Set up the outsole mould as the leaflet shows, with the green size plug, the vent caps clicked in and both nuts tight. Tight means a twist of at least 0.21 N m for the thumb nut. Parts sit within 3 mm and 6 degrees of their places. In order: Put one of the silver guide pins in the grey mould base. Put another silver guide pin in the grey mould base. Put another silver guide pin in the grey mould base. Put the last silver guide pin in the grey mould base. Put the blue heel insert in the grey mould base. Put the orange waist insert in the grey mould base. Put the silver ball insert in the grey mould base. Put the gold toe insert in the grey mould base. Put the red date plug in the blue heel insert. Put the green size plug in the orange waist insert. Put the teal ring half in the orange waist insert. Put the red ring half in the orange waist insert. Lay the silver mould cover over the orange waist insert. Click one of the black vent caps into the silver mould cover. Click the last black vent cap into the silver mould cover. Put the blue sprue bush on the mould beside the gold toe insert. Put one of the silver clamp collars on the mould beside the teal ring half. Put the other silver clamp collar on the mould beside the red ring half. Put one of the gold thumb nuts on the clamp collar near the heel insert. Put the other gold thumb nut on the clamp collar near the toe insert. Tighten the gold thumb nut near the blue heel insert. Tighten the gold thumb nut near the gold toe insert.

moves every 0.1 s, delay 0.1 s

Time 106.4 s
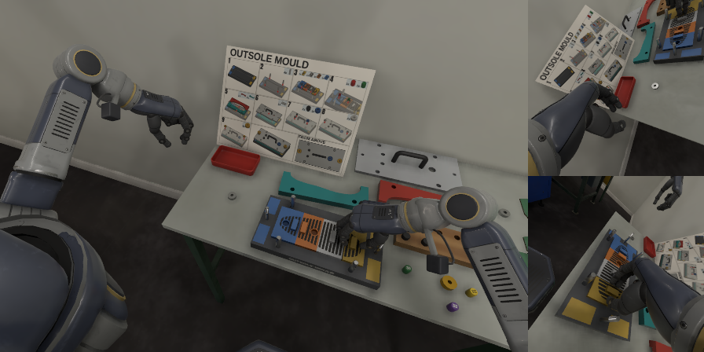C550 R558639318493600501407493536025t515527624i524566626m507567626r490541563l478540557e609615241 L449611370500600500410500456024t515473625i523434625m507434625r490460566l479461559e407594296

hold
Rr500500502l501500501
R500498499r500499501
R501490499r500499501l500499501
R503480498t500501500l500499501
R510470495500503500500
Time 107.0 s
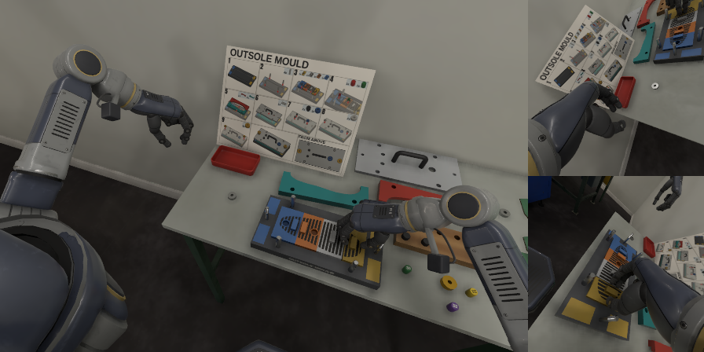C550 R558638318493600501407493536025t515526624i524566626m507567626r490540566l479540559e609614242 L449611370500600500410500456024t515473625i523434625m507434625r490460566l479461559e407594296

R519465492500506499500t500501500e515486498
R530469488500509499500
R539477484499511499500t500499500i500501499
R544486483499512499500
